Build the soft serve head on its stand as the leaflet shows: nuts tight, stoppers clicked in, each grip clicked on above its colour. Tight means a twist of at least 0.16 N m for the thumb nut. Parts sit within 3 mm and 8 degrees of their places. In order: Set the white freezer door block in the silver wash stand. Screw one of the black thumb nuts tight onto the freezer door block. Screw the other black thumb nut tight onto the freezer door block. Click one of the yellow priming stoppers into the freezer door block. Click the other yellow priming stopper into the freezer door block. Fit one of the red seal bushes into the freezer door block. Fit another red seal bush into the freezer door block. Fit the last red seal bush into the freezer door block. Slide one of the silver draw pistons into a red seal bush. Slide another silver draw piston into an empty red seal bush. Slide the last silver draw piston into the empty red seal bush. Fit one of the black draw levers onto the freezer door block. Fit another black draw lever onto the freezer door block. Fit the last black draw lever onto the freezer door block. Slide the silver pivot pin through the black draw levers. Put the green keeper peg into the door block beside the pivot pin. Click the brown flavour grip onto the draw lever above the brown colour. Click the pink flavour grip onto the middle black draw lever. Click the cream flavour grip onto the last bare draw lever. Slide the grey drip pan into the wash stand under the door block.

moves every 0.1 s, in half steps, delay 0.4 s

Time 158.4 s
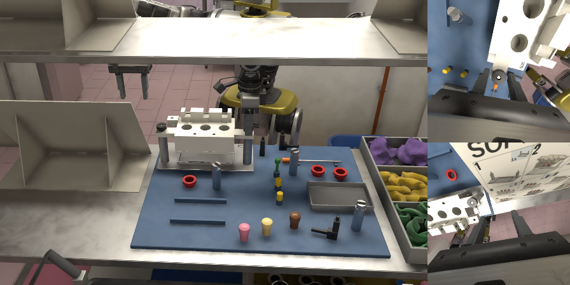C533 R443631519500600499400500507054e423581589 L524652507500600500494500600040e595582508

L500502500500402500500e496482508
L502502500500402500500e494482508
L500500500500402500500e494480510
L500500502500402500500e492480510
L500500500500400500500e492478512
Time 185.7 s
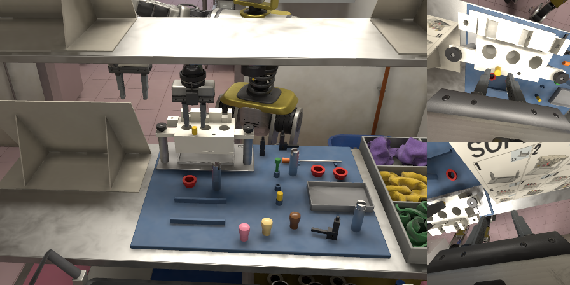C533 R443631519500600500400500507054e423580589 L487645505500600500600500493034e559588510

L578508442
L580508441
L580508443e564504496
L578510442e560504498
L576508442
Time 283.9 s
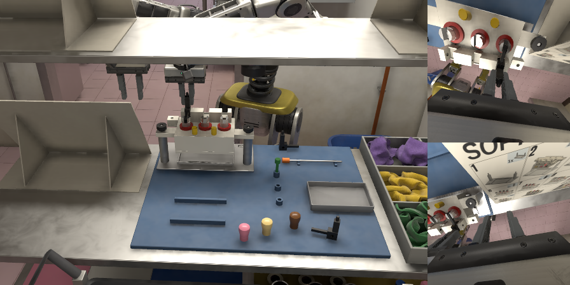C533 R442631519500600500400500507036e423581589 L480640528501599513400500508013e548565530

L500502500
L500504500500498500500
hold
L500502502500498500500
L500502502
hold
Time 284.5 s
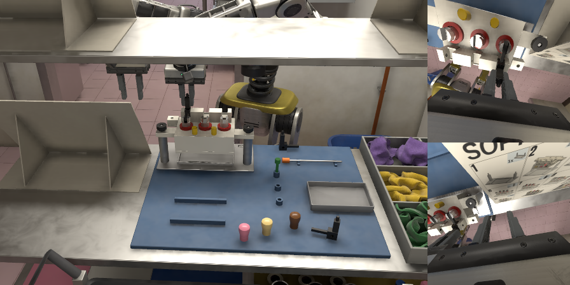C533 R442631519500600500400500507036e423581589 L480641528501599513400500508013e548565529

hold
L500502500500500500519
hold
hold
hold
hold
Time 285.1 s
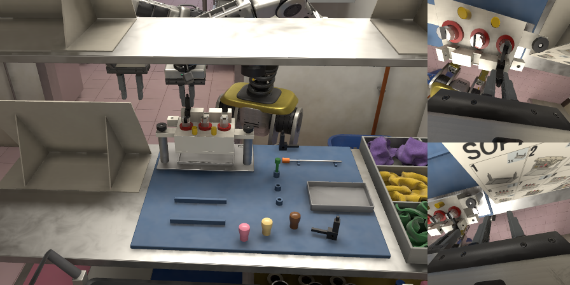C533 R442631519500600500400500507036e423581589 L480641528501599513400500507018e548565530

hold
L500490500
L500480498
L500466496
L502456496
L504452496500502500500
L510458498500506500500
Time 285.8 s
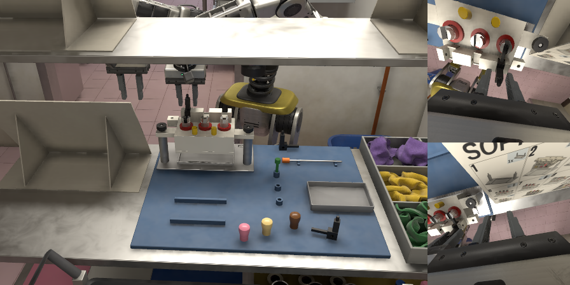C533 R442631519500600500400500507036e423581589 L480640528501599513400500506032e548565530

L522474499500512502500
L534492499498518502500
L548500500498524502500
L556502502498530504500
L564502500496536504500
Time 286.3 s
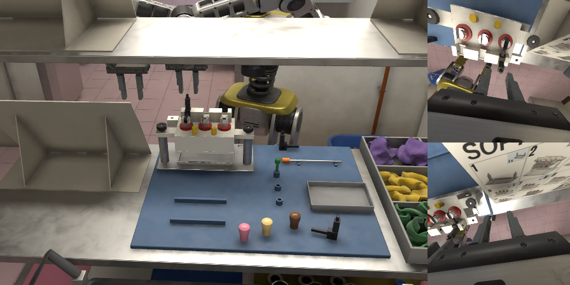C533 R442631519500600500400500507036e423581589 L483629527501599513401499511032e552561530

L568504500496538504500e564484492
L570504500496538504500
L570502500496536504500
L570502500496536502500
L568502500498538502500
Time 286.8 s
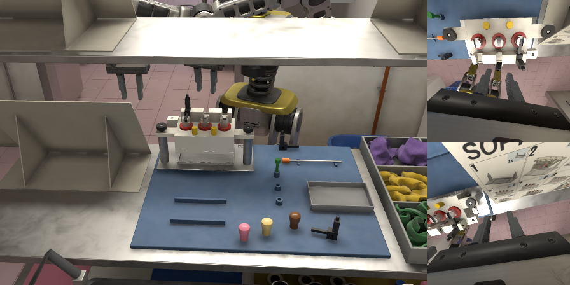C533 R442631519500600500400500507036e423581589 L496630527501599510407497535032e564558528

L568500500498538502500
L568500500496538502500
L568502500496538502500
L568504500496538502500e570512502
L570504500496536500500
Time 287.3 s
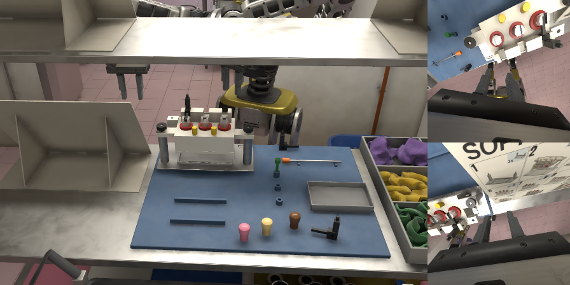C533 R442631519500600500400500507036e423581589 L517630527500600506427496568032e586557525

L568504500496536500500
L562508500496536500500
L554516500496534500500
L548528502498532500500
L542540503500532500500
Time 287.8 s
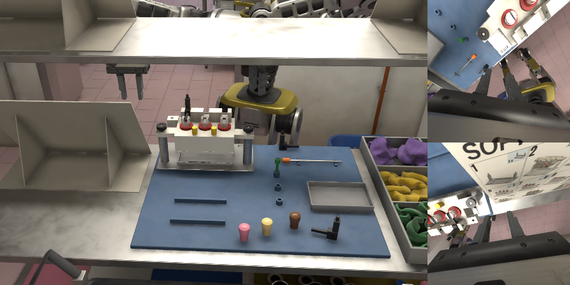C533 R442631519500600500400500507036e423581589 L533631527500600503451498587032e602559525

L536552505500532500500e530530493
L530562505498532500500e520528491
L526566505498528500500e514530486
L522566505500524500500e513542480
L516566503500516500500e507550476
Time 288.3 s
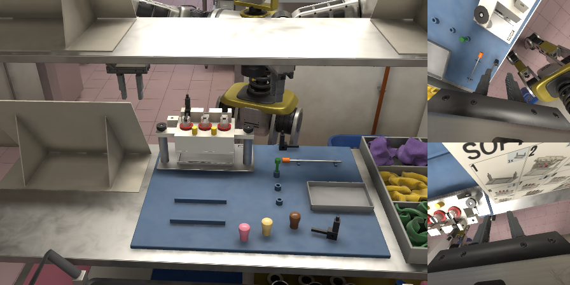C533 R442631519500600500400500507036e423581589 L546638527499600500481499598032e617568524

L510566500500510498500e501552474
L504562498500506500500e497548474
L502554500e493538478
L500540500e493526484
L500526500e494520490
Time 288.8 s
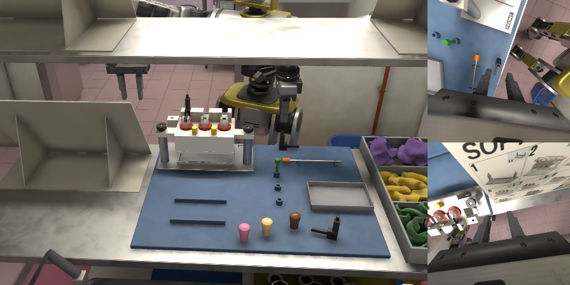C533 R442631519500600500400500507036e423581589 L552656528500600500502500600032e621578520

L498512500e498512496
hold
hold
hold
L502506500
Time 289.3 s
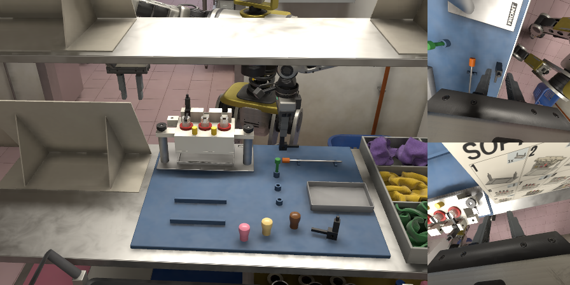C533 R442631519500600500400500507036e423581589 L553667528500600500504500600032e619588515

L502514500
L502524502500498498500
L500528502e492522490
L500526500e498528490
L502518500e502524494
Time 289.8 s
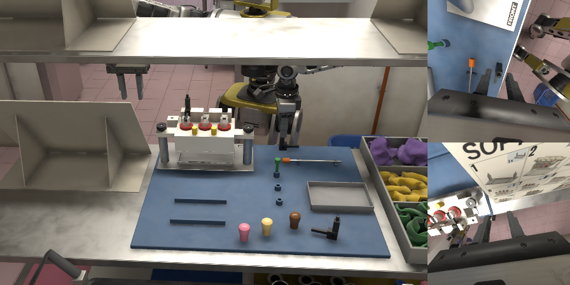C533 R442631519500600500400500507036e423581589 L553669528500600500504500600032e619588514

hold
L500504500
hold
L500500500
L500500500500500500468
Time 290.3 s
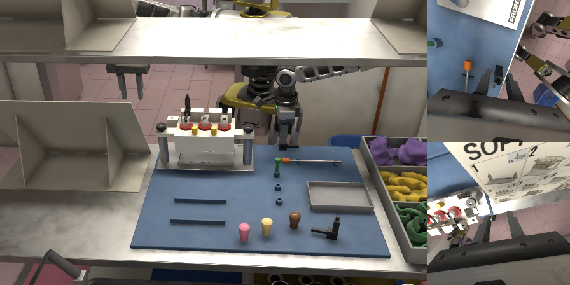C533 R442631519500600500400500507036e423581589 L553674529500600500503500600032e618593512

hold
hold
hold
hold
hold
L500492500
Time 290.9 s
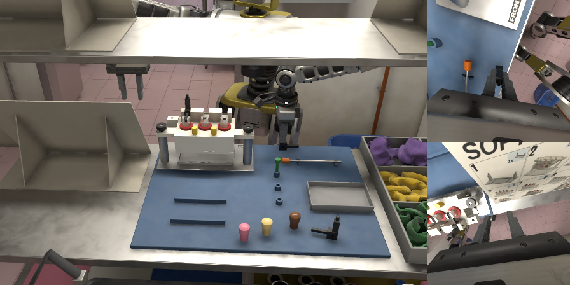C533 R442631519500600500400500507036e423581589 L553674528500600500503500600013e618593512

L500480502
L500466502
L500454500
L498446500500504500500
L498446500500508500500
L496452498500514500500
L492460498502520500500
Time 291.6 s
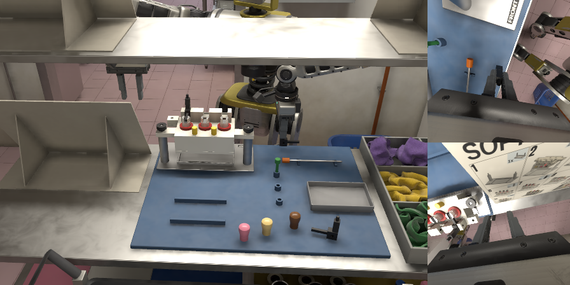C533 R442631519500600500400500507036e423581589 L553669529500600500503500600013e619592513

L490460498502528500500e496478506
L490456496500532500500
L490452496500532500500
L488452498500534500500
L488452498500534500500
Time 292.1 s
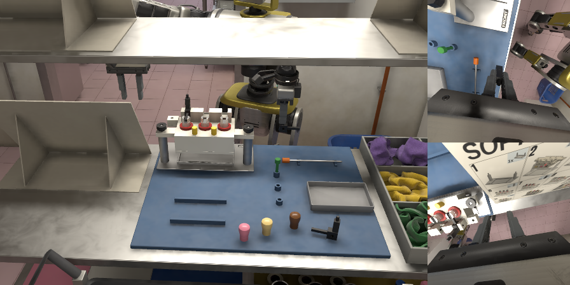C533 R442631519500600500400500507036e423581589 L552656528500600500516500599013e621587516

L488452498500534500500
L486452496500534500500
L482452495500534500500
L476458497500534500500
L470466499500532500500e470476497
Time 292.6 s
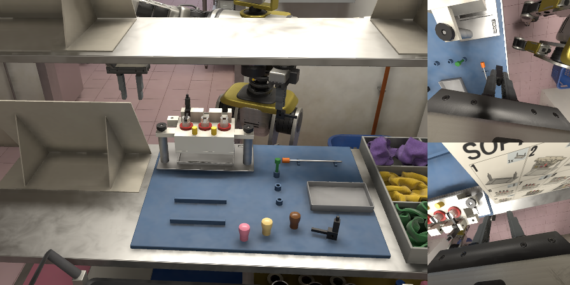C533 R442631519500600500400500507036e423581589 L548642528500600500548500588013e620581518

L462474499500532500500
L454480499498532500500
L444490498500534500500
L436496498500534500500
L430498496498534500500
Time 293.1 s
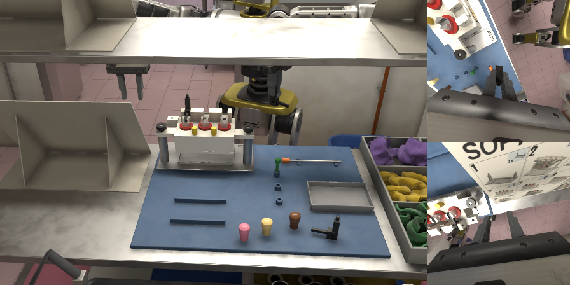C533 R442631519500600500400500507036e423581589 L541631527500600500573500569013e613576517

L428498496498534500500
L428500498500534502500e428494492
L428502498500534502500
L430502498498534500500
L430500498498534500500
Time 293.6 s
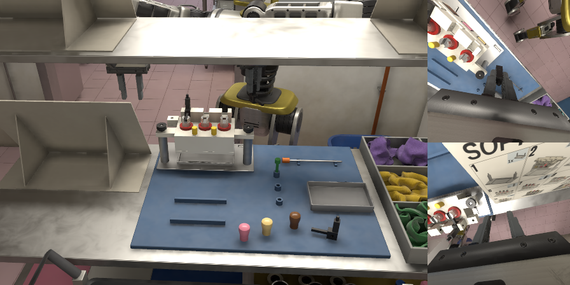C533 R442631519500600500400500507036e423581589 L524630526501600499591500542013e595574512

L430498496498532500500
L434500498498530500500
L442500500500528500500
L454502499500522502500
L468512499500514502500
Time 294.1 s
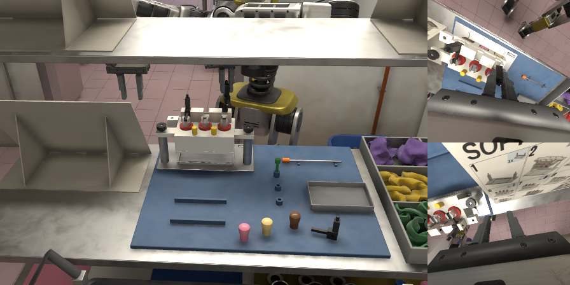C533 R442631519500600500400500507036e423581589 L505630526501600498599500512013e576575512

L480522499500510500500
L490524502
L498520502
L502512502
hold
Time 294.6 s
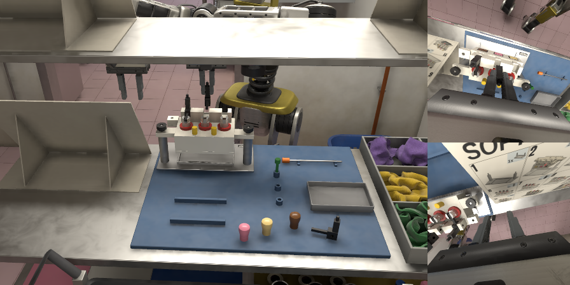C533 R442631519500600500400500507036e423581589 L495632526500600498600500495013e566577512

hold
L500500500
L500502500500502500500
L500502500500504500500
L500504500500504500500
L500506500
L500508500
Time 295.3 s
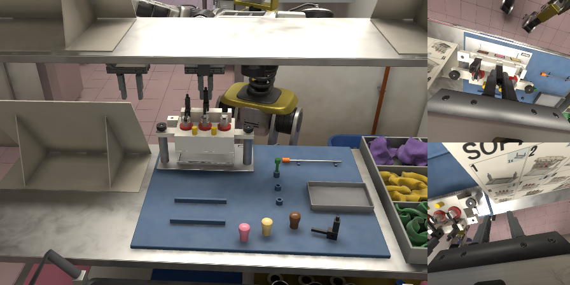C533 R442631519500600500400500507036e423581589 L494635526500600498600500493013e564579512

hold
hold
hold
L500502500e502494504
L500506500
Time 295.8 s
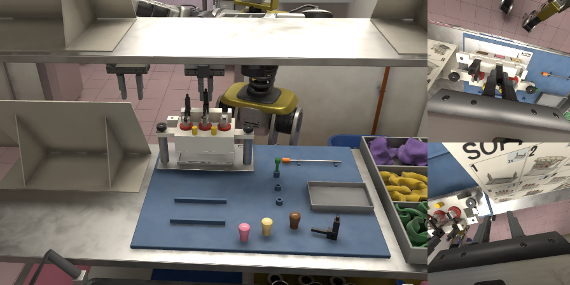C533 R442631519500600500400500507036e423581589 L494637526500600498600500491013e564580512

L500508500
L502508502
L502508500
L500506500
L500504500
L500502500
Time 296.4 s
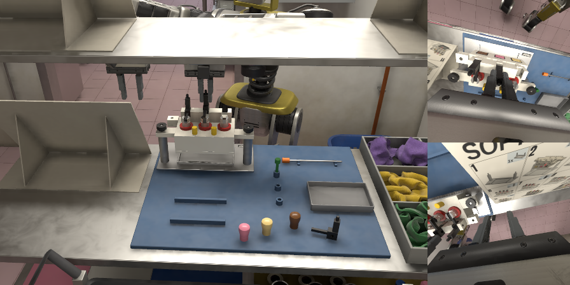C533 R442631519500600500400500507036e423581589 L494638526500600498600500491013e564579512

hold
hold
L500502500
L500506500
L500508500
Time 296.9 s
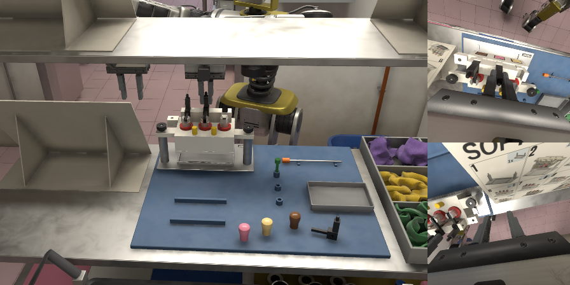C533 R442631519500600500400500507036e423581589 L494639526500600498600500491013e564580512

L500506498
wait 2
L498504500
L498502500
hold
L498504498
hold
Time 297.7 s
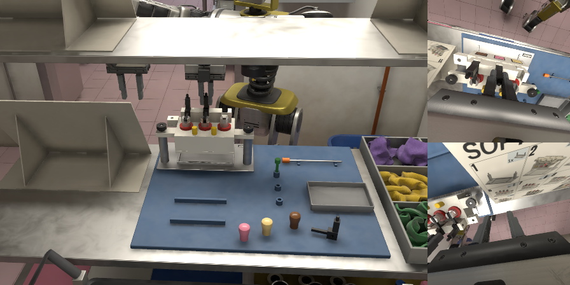C533 R442631519500600500400500507036e423581589 L494640526500600498600500491013e564580512

L500504498
L500502500
hold
hold
hold
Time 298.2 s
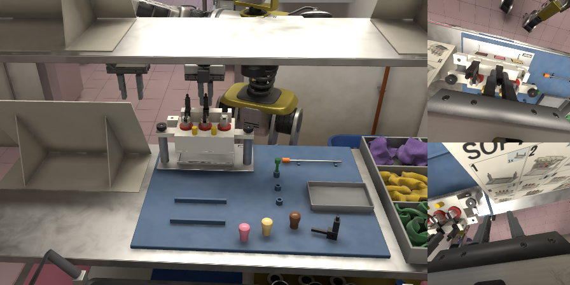C533 R442631519500600500400500507036e423581589 L494640526500600498600499491013e564581512

L498504500
L498506500
hold
hold
L498504500500500500519
hold
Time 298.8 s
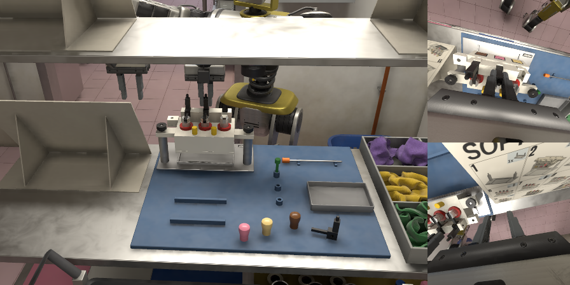C533 R442631519500600500400500507036e423581589 L494641526500600498600499491013e564581511

hold
hold
hold
hold
L502492500
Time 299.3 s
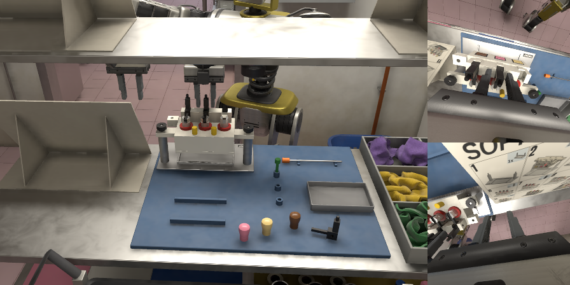C533 R442631519500600500400500507036e423581589 L494641526501600498600499492032e564581511

L502482500
L502466500
L502454498
L504450496
L508454494500502500500
L521472485
L537488475498502500500
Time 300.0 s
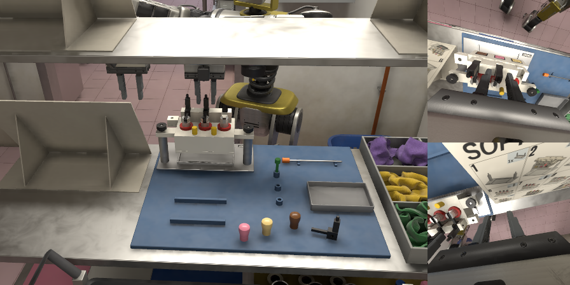C533 R442631519500600500400500507036e423581589 L494638526500600498600499491032e564580512

L555500466498504500500
L567502458498506500500e572504486
L578504448500506500500e582506489
L584502445498506500500
L586502443498506500500
